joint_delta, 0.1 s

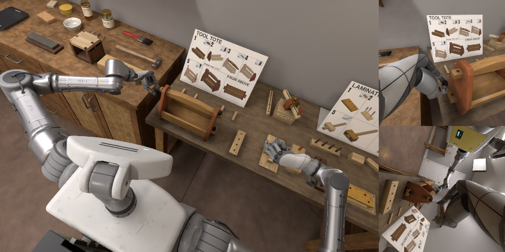R joints 5 71 17 113 143 -65 -130, 534 -342 1095, 76 59 -27, -59 80 9, 18, tips 15 27 134, 16 74 135, 7 47 80, -11 43 71. L joints 46 82 -51 127 62 -39 79, 607 242 997, -1 -56 -83, -100 0 1, 4, tips 16 -36 134, 17 -64 136, 7 -48 67, -11 -46 60. Torso joints 689. Base. Camera -10 -150 1815, 52 16 -84, 43 -90 10

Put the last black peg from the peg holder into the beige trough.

R500500500500500500500499t500500500i500500500m500500500r500500499 L472453493497418489534496t501489497i502510497m500500500r500501501 B500500500
